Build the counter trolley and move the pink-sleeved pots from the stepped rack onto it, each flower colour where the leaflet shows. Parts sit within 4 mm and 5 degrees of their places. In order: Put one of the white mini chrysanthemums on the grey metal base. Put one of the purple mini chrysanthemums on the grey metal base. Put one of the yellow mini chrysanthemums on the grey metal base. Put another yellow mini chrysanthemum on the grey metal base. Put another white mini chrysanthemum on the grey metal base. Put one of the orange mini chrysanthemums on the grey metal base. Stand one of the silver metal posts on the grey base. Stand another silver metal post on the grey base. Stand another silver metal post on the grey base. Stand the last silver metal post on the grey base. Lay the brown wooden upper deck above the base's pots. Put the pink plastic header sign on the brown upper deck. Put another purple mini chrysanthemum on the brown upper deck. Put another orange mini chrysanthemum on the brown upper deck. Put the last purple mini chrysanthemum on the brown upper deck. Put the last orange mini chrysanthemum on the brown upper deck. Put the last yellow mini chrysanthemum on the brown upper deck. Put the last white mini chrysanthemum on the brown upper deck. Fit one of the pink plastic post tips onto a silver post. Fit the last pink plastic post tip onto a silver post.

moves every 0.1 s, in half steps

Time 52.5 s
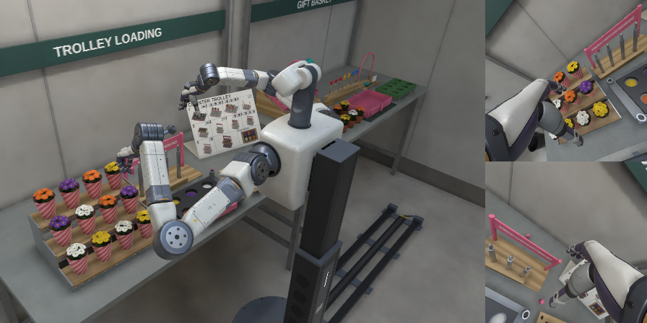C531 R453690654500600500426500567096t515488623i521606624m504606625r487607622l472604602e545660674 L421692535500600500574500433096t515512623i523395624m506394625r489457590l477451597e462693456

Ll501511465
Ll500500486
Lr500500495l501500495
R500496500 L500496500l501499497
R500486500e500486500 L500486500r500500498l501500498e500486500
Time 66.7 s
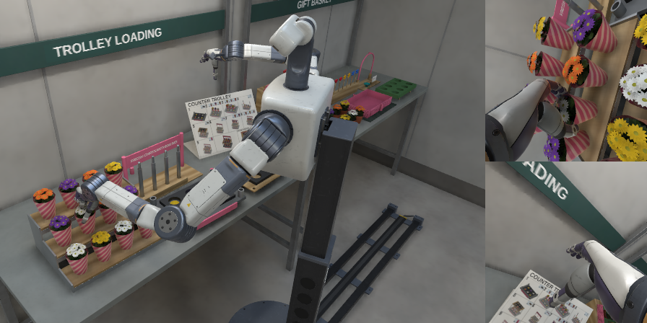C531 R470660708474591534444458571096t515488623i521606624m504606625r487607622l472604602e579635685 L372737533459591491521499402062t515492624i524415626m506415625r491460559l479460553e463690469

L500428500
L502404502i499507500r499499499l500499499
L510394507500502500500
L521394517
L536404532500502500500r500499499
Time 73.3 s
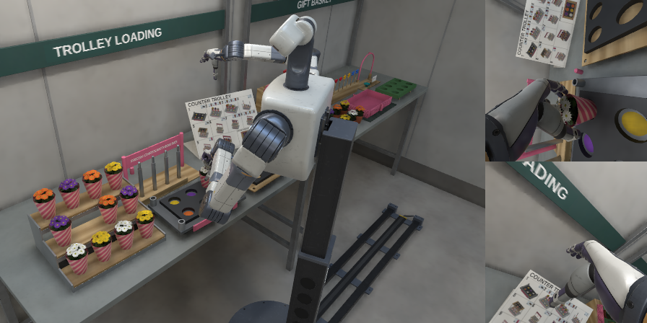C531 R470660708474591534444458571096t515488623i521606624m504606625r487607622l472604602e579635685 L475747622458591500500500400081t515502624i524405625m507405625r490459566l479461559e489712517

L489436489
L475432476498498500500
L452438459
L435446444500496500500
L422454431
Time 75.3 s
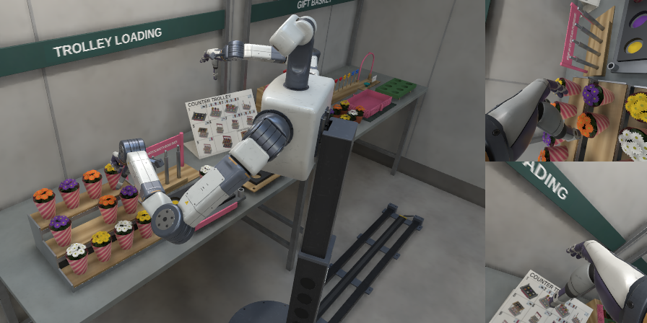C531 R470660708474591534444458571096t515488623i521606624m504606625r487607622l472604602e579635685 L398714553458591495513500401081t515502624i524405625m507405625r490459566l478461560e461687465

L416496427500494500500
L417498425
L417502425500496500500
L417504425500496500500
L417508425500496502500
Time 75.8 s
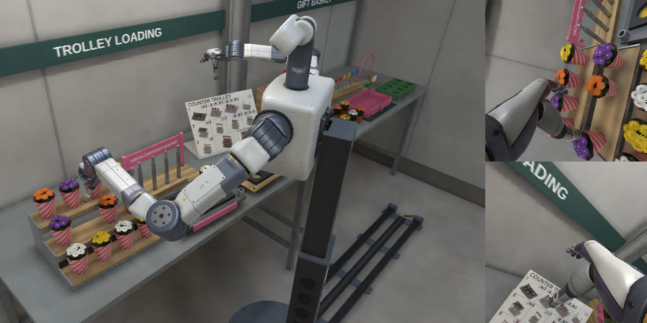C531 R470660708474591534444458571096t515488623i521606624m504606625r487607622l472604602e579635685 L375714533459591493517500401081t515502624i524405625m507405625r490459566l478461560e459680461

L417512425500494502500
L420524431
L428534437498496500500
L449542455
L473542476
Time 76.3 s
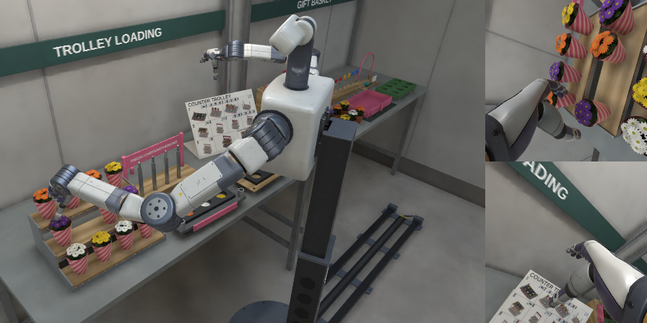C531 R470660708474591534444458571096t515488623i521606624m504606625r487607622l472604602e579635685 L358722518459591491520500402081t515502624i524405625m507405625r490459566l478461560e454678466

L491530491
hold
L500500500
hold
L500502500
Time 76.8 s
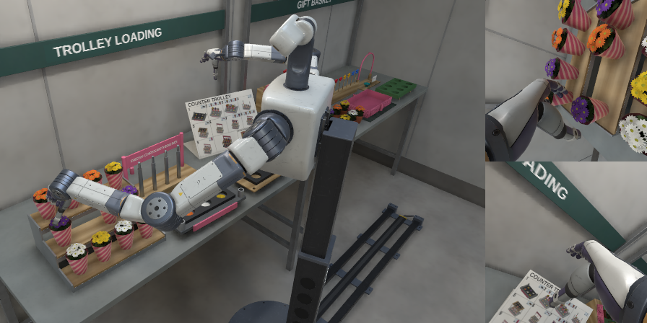C531 R470660708474591534444458571096t515488623i521606624m504606625r487607622l472604602e579635685 L357724517459591491520500402081t515502624i524405625m507405625r490459566l478461560e454678468

L498516502
L498532502
L498544502
L500550500
L500548500
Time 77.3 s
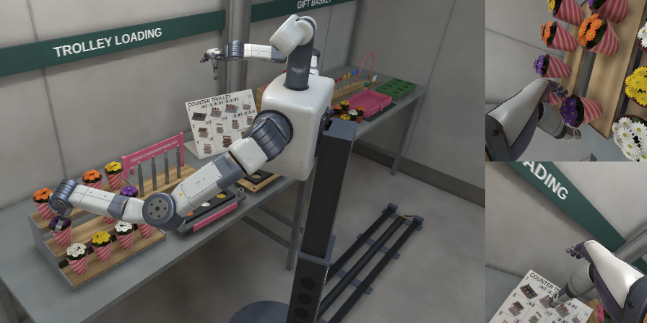C531 R470660708474591534444458571096t515488623i521606624m504606625r487607622l472604602e579635685 L356734517459591491520500402081t515502624i524405625m507405625r490459566l478461560e454681471

L500538500
L500522498
L502508500
L500502500
hold
hold
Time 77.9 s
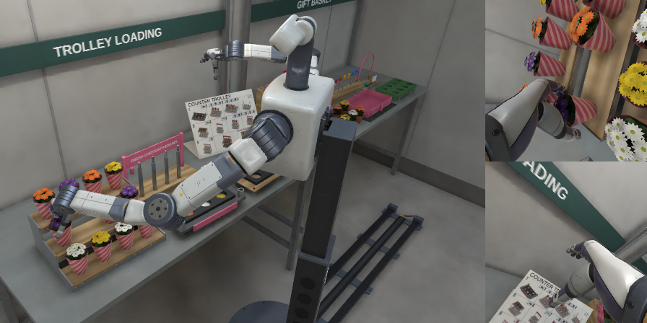C531 R470660708474591534444458571096t515488623i521606624m504606625r487607622l472604602e579635685 L356739517459591491520499402081t515502624i524405625m507405625r490459566l478461560e455682473

Lt500497500i500503500m500503500
Lt500491500i500507500m500507500
Lt500495501i500502501m500502500l501500499
Lt500499500i500502500m500502500l501500500
Lt500497500i500504500m500505500
Lt500498499i500508499m500505500
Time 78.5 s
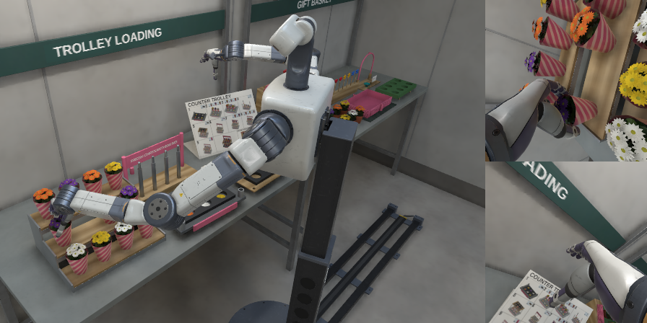C531 R470660708474591534444458571096t515488623i521606624m504606625r487607622l472604602e579635685 L356738517459591491520499402070t515496625i523411626m507411625r490459566l479461559e455682473

Lt500497500i500503500m500505500
Lt500501500i500499500m500501500
Lt500494500i500501500m500503499l500500499
Lt500488500i500505500m500505499r500500497l500500497
Lt500485500i500507500m500507499
Lr500500497
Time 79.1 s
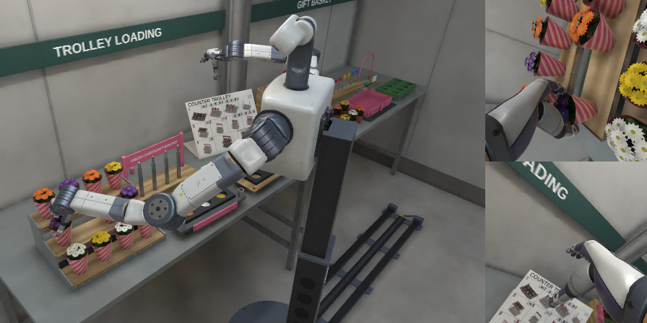C531 R470660708474591534444458571096t515488623i521606624m504606625r487607622l472604602e579635685 L356739517459591491520499402063t515492625i524415625m507414625r490460563l479461557e455682473

Lt501486499i499507500m499509499r500500497l501500498
Ll501499498
Lr500500497l500499498
L500498500r499500497l500500498
L502478500
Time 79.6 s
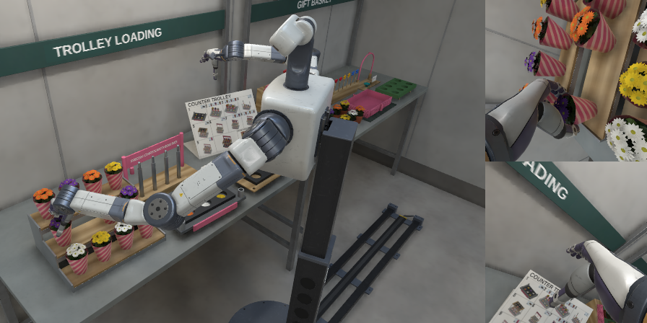C531 R470660708474591534444458571096t515488623i521606624m504606625r487607622l472604602e579635685 L356738517459591491520499402062t516493624i523416626m506415625r490460559l479460554e455682473

L504454500t500485499r500499497l500499498
L524440503
L552440507
L581448513t499485499m501508499r499499499l500499499
L597458520
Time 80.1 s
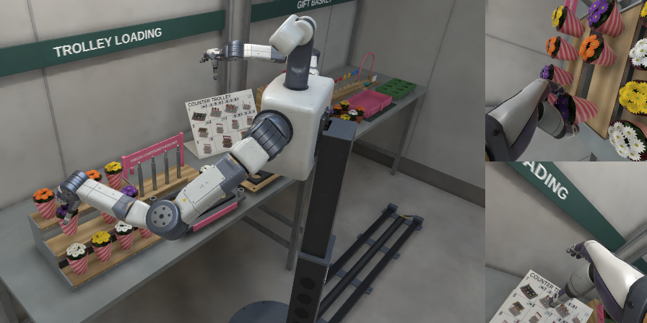C531 R470660708474591534444458571096t515488623i521606624m504606625r487607622l472604602e579635685 L366725519458590491520499402062t516492624i523415626m506415625r490459557l478459552e460681460

L605468527
L604474531r500499499
L606480537
L604486541
L601488544
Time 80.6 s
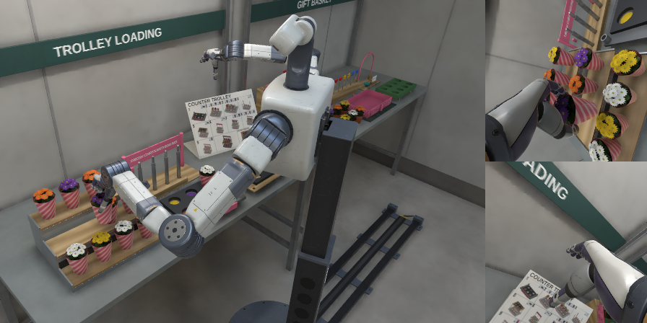C531 R470660708474591534444458571096t515488623i521606624m504606625r487607622l472604602e580635685 L394718527458590491520499402062t515492624i523415626m507415625r490458556l478458551e470681447

L601490550
L597494558
L592498562
L590500568
L588500572
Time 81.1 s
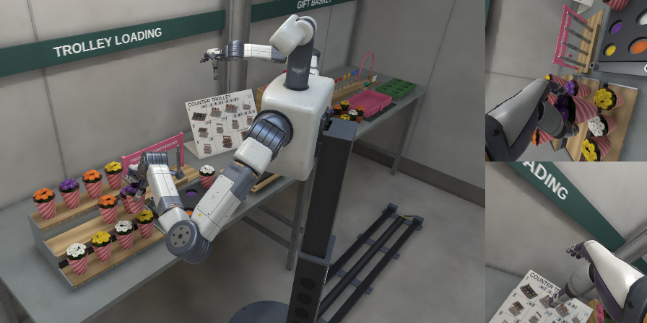C531 R470660708474591534444458571096t515488623i521606624m504606625r487607622l472604602e579635685 L420717542459591491520500402062t515492624i523415626m507415625r490458556l478458551e474688449

L581502577
L577506581
L573510587
L569512588
L564514594
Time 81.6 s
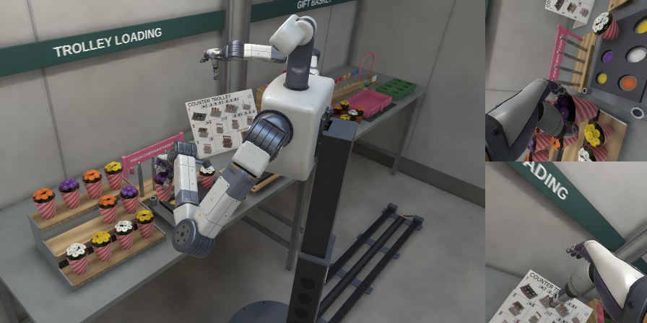C531 R470660708474591534444458571096t515488623i521606624m504606625r487607622l472604602e579635685 L440719564459591491520499402062t515492624i523415626m507415625r490458556l478458551e476701469

L558518596
L552524595
L548528597502500500500
L544534599t501486500m499509499r500499500
L538540595
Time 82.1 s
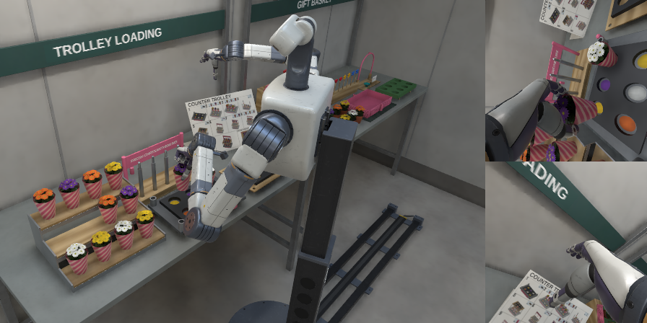C531 R470660708474591534444458571096t515488623i521606624m504606625r487607622l472604602e579635685 L454726590459591491521500402062t515492624i523415626m507415625r490457556l478458551e480710494

L533552588
L525562576
L517564551
L507554522
L502536504
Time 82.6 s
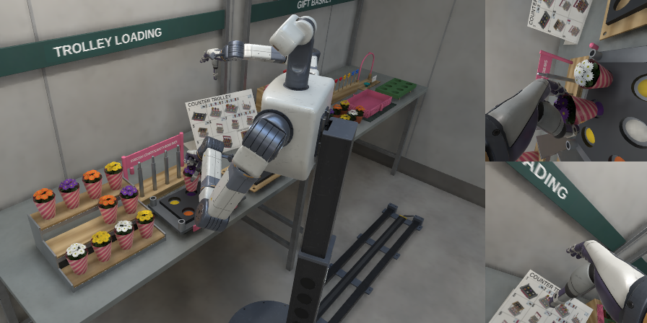C531 R470660708474591534444458571096t515488623i521606624m504606625r487607622l472604602e579635685 L460739607459591491520499402062t515493625i523416626m506415625r490457556l478458551e487713507

hold
hold
hold
hold
L498504502
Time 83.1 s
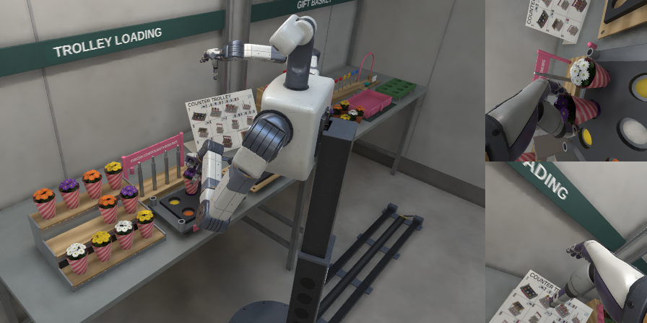C531 R470660708474591534444458571096t515488623i521606624m504606625r487607622l472604602e579635685 L460742607459591491520500402062t515493625i523416626m506415625r490457556l478458551e487713506

L498508502
L498510500t499485499
L500510500
L500512500
L500512500
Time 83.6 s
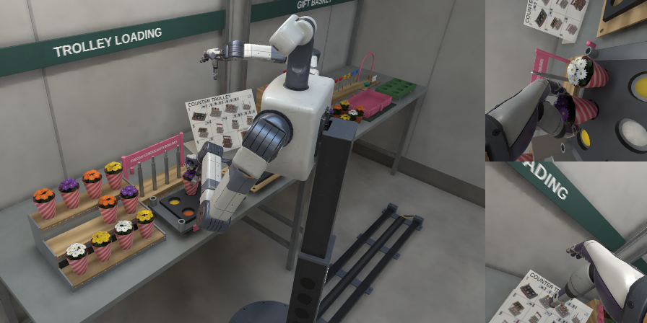C531 R470660708474591534444458571096t515488623i521606624m504606625r487607622l472604602e579635685 L459745607459591491520500402062t515493625i523416626m506415625r490457556l478458551e488713506

L500512500
L500512500
L500512500
L500510500
L500508500
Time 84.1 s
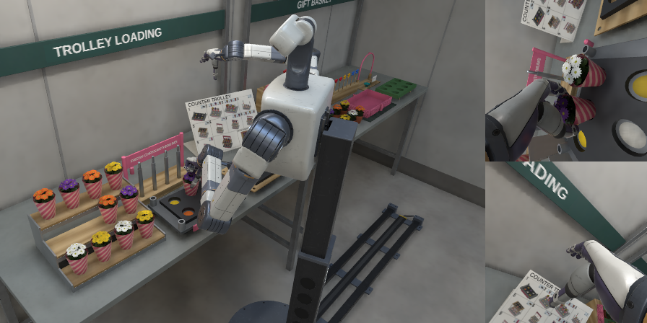C531 R470660708474591534444458571096t515488623i521606624m504606625r487607622l472604602e579635685 L459748607459591491520500402062t515493625i523416626m506415625r490457556l478458551e488713506

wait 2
Lt501488499i500505499m501507499
Lt500496500i500502500m500503500
Lt500501500i500499500m500499500
Lt500503500i500497500m499497500
Lt500504500i500495500m500495500
Lt500508500i500491500m500491500r500501502l500500502
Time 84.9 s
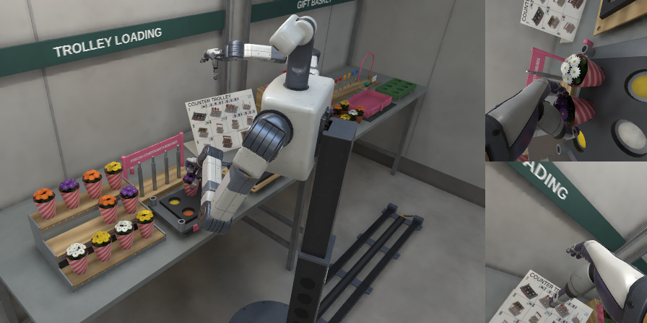C531 R470660708474591534444458571096t515488623i521606624m504606625r487607622l472604602e579635685 L459749607459591492520500402071t514497624i523411625m506411626r490457556l478458551e489713506

Lt501505500r500502506l501502505
Lt501503500r500501504l500501503
Lr500503504l501502505
Lr500502504
hold
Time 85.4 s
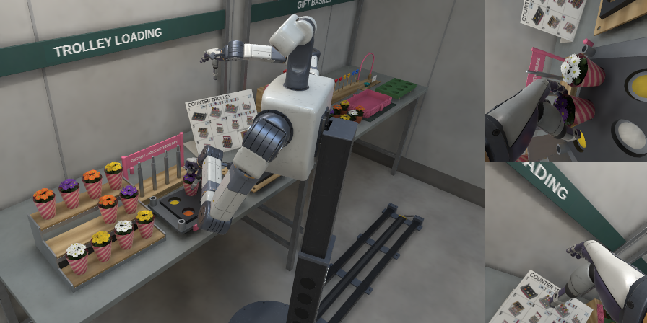C531 R470660708474591534444458571096t515488623i521606624m504606625r487607622l472604602e579635685 L459749607459591492520500402081t515501624i523406625m506405625r490461563l479461558e489713506

Ll500500502
Lr500500502
L500496500
L500476500r500499501
L498452500
L488436495
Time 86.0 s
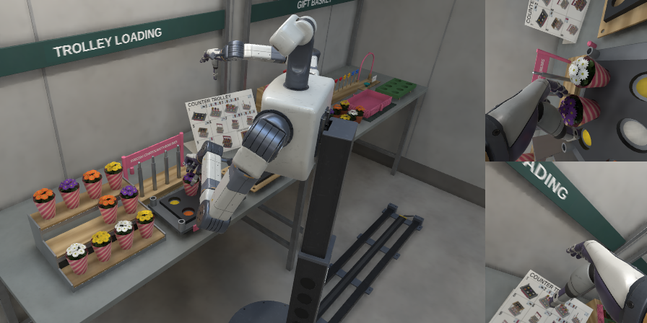C531 R470660708474591534444458571096t515488623i521606624m504606625r487607622l472604602e579635685 L459742607459591492520500402081t515501624i523406625m506405625r490460566l479461559e487713506

L473430490
L449430483498498500500
L431434476
L418436473500496500500
L412440470
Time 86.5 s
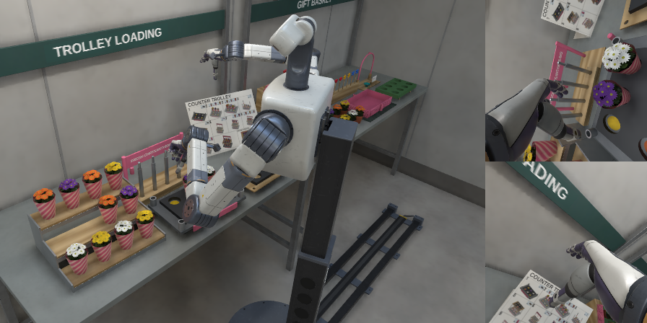C531 R470660708474591534444458571096t515488623i521606624m504606625r487607622l472604602e579635685 L443724601459591491522500402081t515501624i523406625m506405625r490460566l479461559e477708506

L410446468500498500500
L410450468500498500500
L408454468500496500500
L404456468
L404460468500498500500
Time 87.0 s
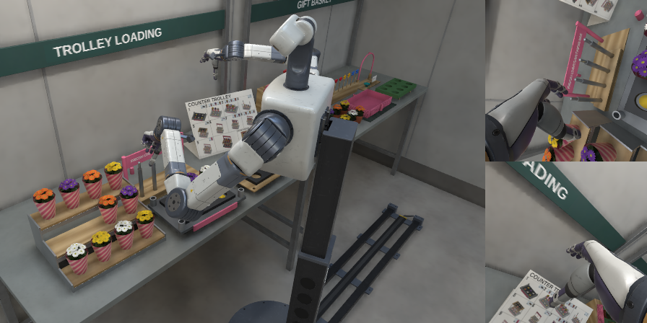C531 R470660708474591534444458571096t515488623i521606624m504606625r487607622l472604602e579635685 L418711593459591490524500403081t515501624i523406625m506405625r490460566l479461559e465699502

L404464468500498500500
L402468466500496500500
L404474468
L408486468500498502500
L420500473500498502500
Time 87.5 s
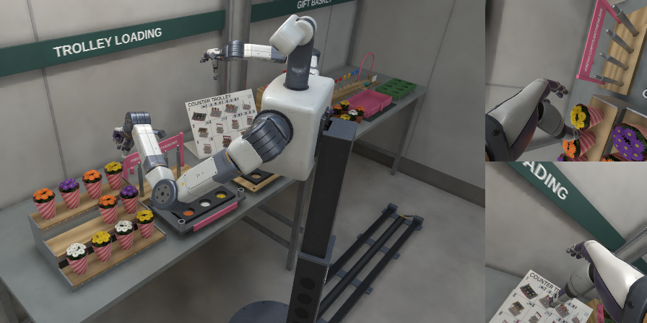C531 R470660708474591534444458571096t515488623i521606624m504606625r487607622l472604602e579635685 L393705584460591488526500404081t515501624i523406625m506405625r490460566l479461559e456689500

L443516480
L471528490
L490522495
hold
hold
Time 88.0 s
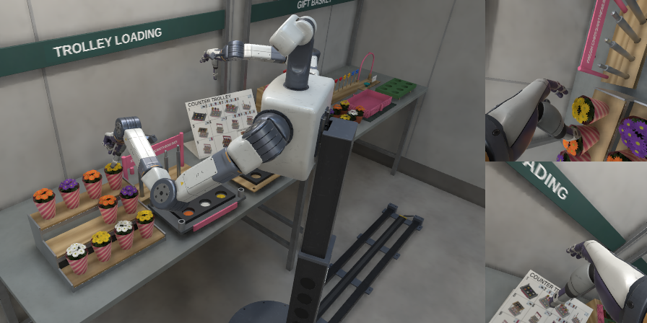C531 R470660708474591534444458571096t515488623i521606624m504606625r487607622l472604602e579635685 L387709582459591488527500404081t515501624i523406625m506405625r490460566l479461559e455688500

hold
hold
L500520500
L500538502
L500550502
L500550500
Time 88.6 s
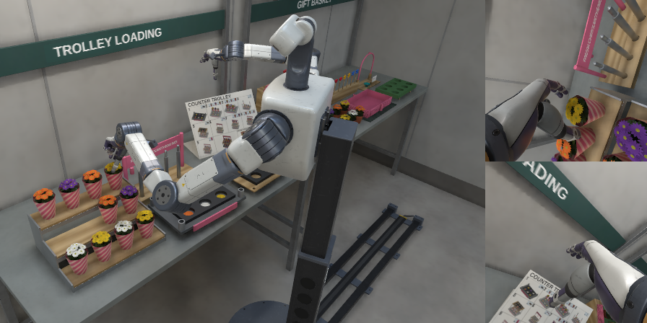C531 R470660708474591534444458571096t515488623i521606624m504606625r487607622l472604602e579635685 L387715582459591488527500404081t515501624i523406625m506405625r490460566l479461559e456690500

L500546500
L500534500
L500518500
hold
hold
Lt500494500i500506500m500506500
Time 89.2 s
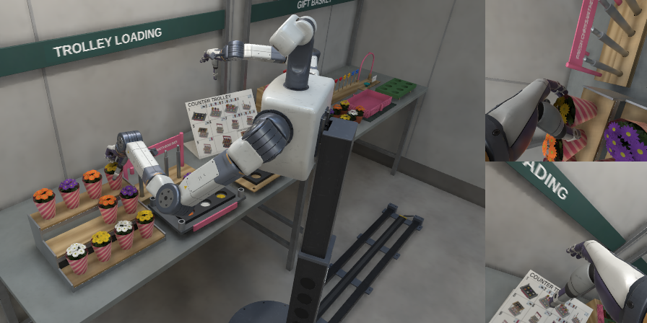C531 R470660708474591534444458571096t515488623i521606624m504606625r487607622l472604602e579635685 L387723582459591488527500404081t515501624i523406625m506405625r490460566l479461559e458693500

Lt500497500i500501500m501500500
Lt500494501i500502501m500503500r500500499l500500499
Lt500496500i500504500m500505500r500500501l501500500
Li500508500m500510500r500500501
Li500507500m500505500l500500501
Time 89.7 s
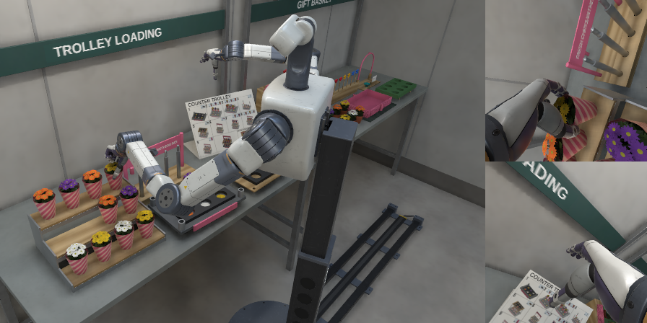C531 R470660708474591534444458571096t515488623i521606624m504606625r487607622l472604602e579635685 L387723582459591488527500404067t515494625i523413626m506412626r490460566l479461559e458693500

Lt500502500i500503500m500501500
Lt500497500i500499500m500501500
Lt500490500i500502500m500504499r500500497l500500498
Lt500485500i500505500m500507499
Li500506500m500508499r500500497l501500497
Lt500486499i500508499m500509498r500500497l501499497
Lr500500497
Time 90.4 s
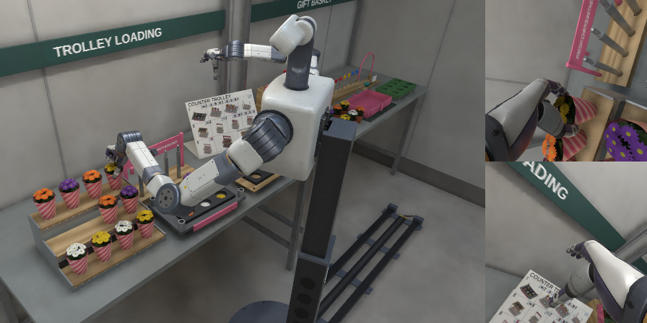C531 R470660708474591534444458571096t515488623i521606624m504606625r487607622l472604602e579635685 L387723582459591488527500404063t515492625i524415626m506414625r490460563l479460557e458693500

Lm500509499r500500497l500500498
Li499506500r500500497l500500498
L500496500
L502474500t501486499r500499497l500499498
L506454500
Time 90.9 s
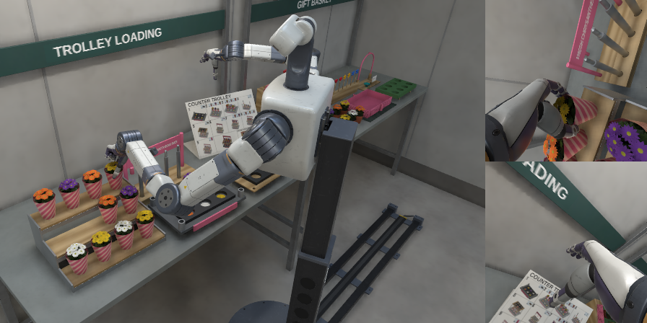C531 R470660708474591534444458571096t515488623i521606624m504606625r487607622l472604602e579635685 L387723582459591488527500404062t515493624i524416625m506415625r490460559l479460554e458692500

L524452503
L546464507r499499499l500499498
L573484513
L595504516
L603520516r500499499
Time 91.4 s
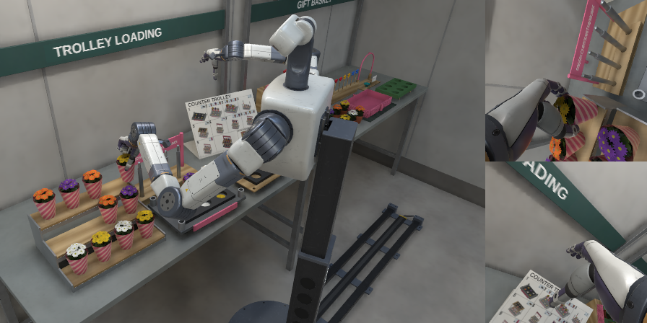C531 R470660708474591534444458571096t515488623i521606624m504606625r487607622l472604602e579635685 L402715585459590489527500404062t516493624i524416625m506415625r490458557l478458551e461695497

L605530517
L601538516
L599546516
L593552516
L589556516
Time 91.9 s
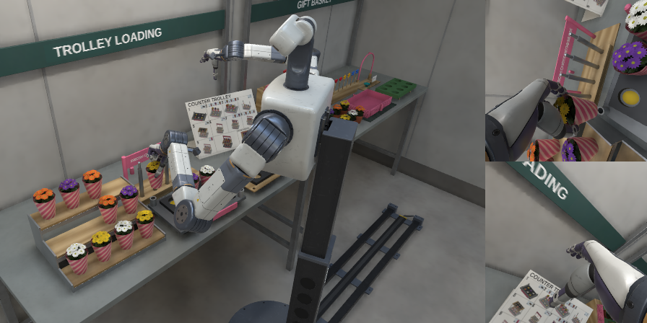C531 R470660708474591534444458571096t515488623i521606624m504606625r487607622l472604602e579635685 L428725589459590489527500404062t516493624i524416625m506415625r490458556l478458551e474706496

L583564513e548530495
L569566512e545524493
L546562507
L522548503
L506528500
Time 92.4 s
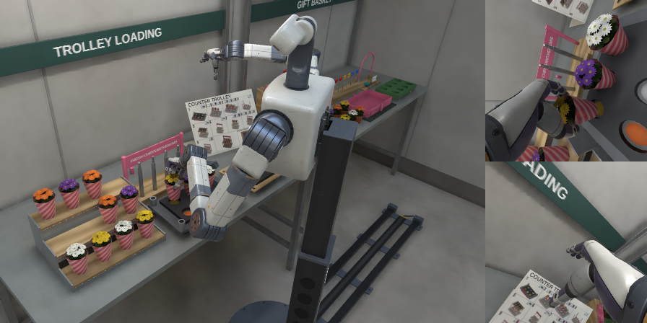C531 R470660708474591534444458571096t515488623i521606624m504606625r487607622l472604602e579635685 L443741591459590488527500404062t516493624i524416625m506415625r490458556l478458551e484712494

hold
hold
L500500500
hold
L500504502
L498508502
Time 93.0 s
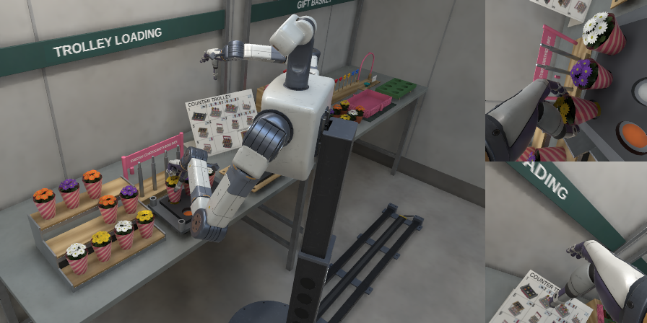C531 R470660708474591534444458571096t515488623i521606624m504606625r487607622l472604602e579635685 L444743591459591488527500404062t516493624i524416625m506415625r490458556l478458551e485712494

L498510502t499486500r500499500
L500510500
L500512500
L500512500
L500512500
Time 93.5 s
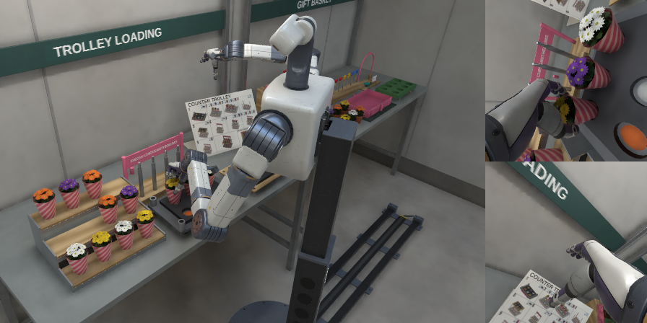C531 R470660708474591534444458571096t515488623i521606624m504606625r487607622l472604602e579635685 L443746591459591488527500404062t515493625i524416625m506415625r490457556l478458551e485712494

L500510500
L500510500
L500512500
L502510500
hold
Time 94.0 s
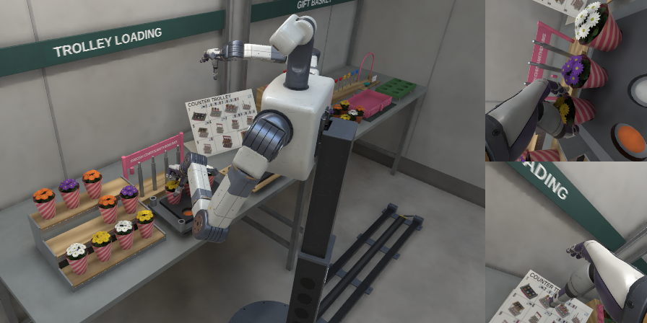C531 R470660708474591534444458571096t515488623i521606624m504606625r487607622l472604602e579635685 L443749592459591488527500404062t514493625i524416625m506415625r490457556l478458551e486713494

hold
L500502500
Lt502486499
Lt501491500i500503500m500505500
Lt500499500i500501500m500501500
Lt500502500i500498500m500498500
Lt500504500i500496500m500496500
Lt500507500i500490500m500491500r500501501l500501501
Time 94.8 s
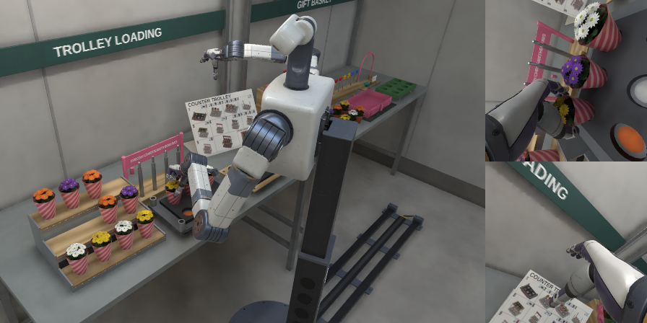C531 R470660708474591534444458571096t515488623i521606624m504606625r487607622l472604602e579635685 L443749592459591488527500404067t514495624i524414625m506413625r490457556l478458551e486713494

Lt501507500r500500503
Lt501504500r500501504l501502505
Lr500503505l501501504
Lr500502506
Ll500501504
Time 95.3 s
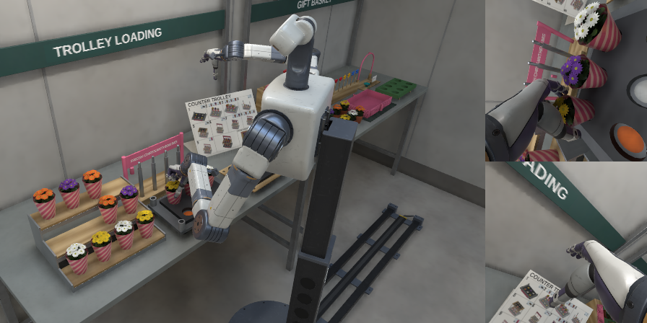C531 R470660708474591534444458571096t515488623i521606624m504606625r487607622l472604602e579635685 L443749592459591488527500404081t515502624i524405625m506405625r490460562l479460555e486713494

Lr500499503l500501504
Lr500500502
hold
L500490500
L500464500
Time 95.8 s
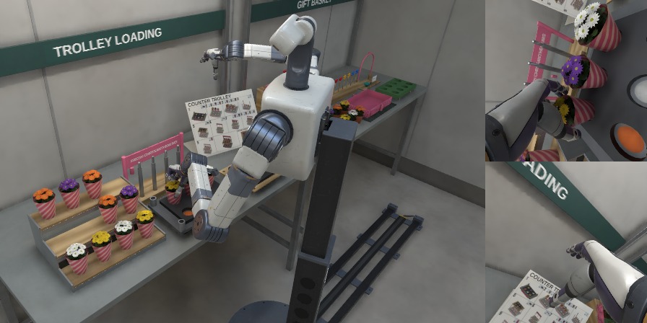C531 R470660708474591534444458571096t515488623i521606624m504606625r487607622l472604602e579635685 L443748592459591488527500404081t515502624i524405625m506405625r490460566l478461559e486713494

L496436494
L489420479500502500500
L481418459500504500500
L470432432500508500500
L459454411500512500500
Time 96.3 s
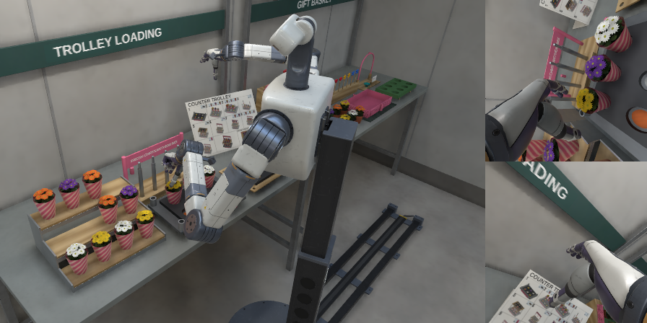C531 R470660708474591533444458571096t515488623i521606624m504606625r487607622l472604602e580635685 L440729583458590490524500403081t515502624i524405625m506405625r490460566l478461559e479709487

L454476401500514498500
L452492397498514498500
L452508399498512500500
L456524405500512500500
L459542411500512500500
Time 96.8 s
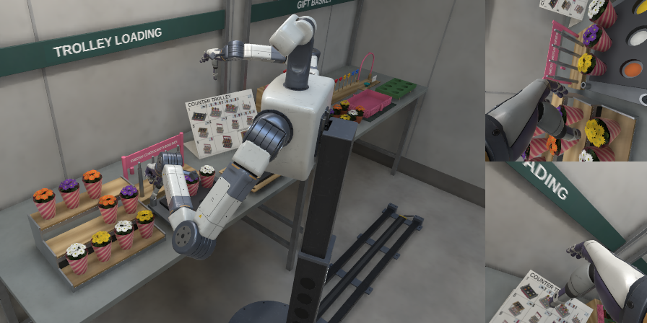C531 R470660708474591534444458571096t515488623i521606624m504606625r487607622l472604602e580635685 L428728560458590494513500401081t515502624i524405625m506405625r490460566l478461559e476697460

L466552428500510500500
L481552457
L489542481500502500500
L498524496
hold
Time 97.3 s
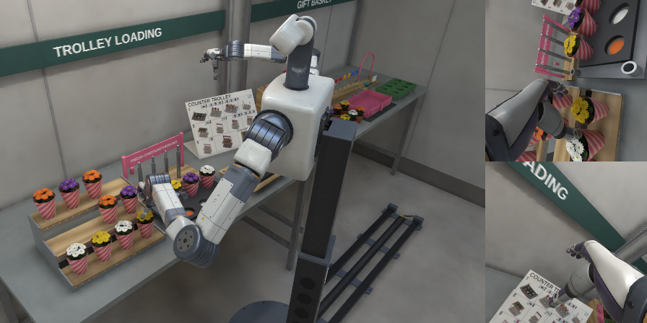C531 R470660708474591534444458571096t515488623i521606624m504606625r487607622l472604602e580635685 L422740547458591497507500400081t515502624i524405625m506405625r490460566l478461559e479693451

hold
hold
L498516500
L498536502
L500550502
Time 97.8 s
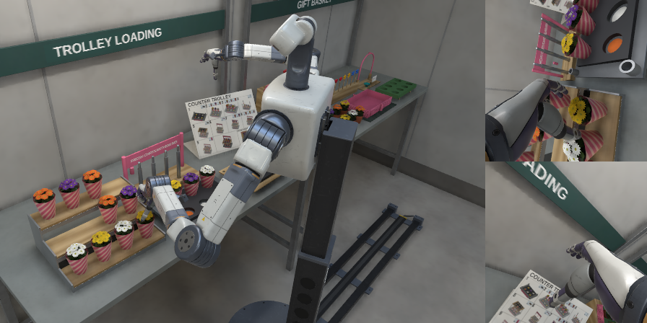C531 R470660708474591534444458571096t515488623i521606624m504606625r487607622l472604602e579635685 L422742547458591497507500400081t515502624i524405625m506405625r490460566l478461559e480694452

L500552500
L500546498
L500534500
L500518500
L500506500
